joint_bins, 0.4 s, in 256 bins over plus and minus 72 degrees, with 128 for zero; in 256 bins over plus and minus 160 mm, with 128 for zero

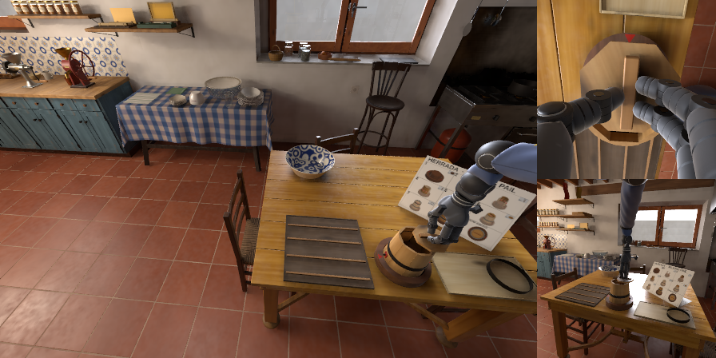R joints 95 46 -114 89 -69 3 -62, 814 -390 1021, 0 0 -100, -97 -26 0, 10, tips 0 -14 176, 15 19 177, -15 19 178. Torso joints 911. Base. Camera 137 21 1734, 70 27 -66, 35 -94 -1

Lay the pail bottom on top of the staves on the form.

129 125 126 132 129 127 134 0 128 128 128 128 128 128 128 128 128 124 128 128 128
